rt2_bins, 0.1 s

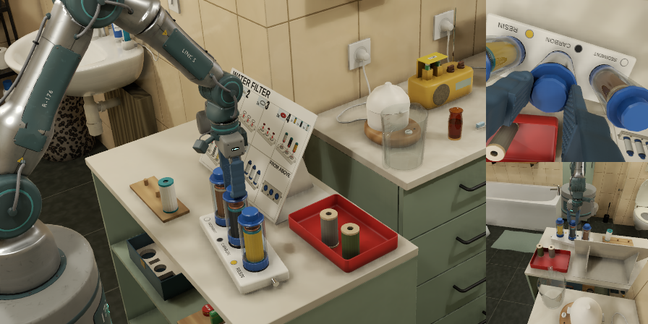R 481 247 965, -1 0 -100, -21 98 0, 37. Base. Camera 394 -1164 1838, 7 86 -50, 99 -14 -10

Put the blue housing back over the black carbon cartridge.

0 131 127 128 128 128 84 179 128 128 128
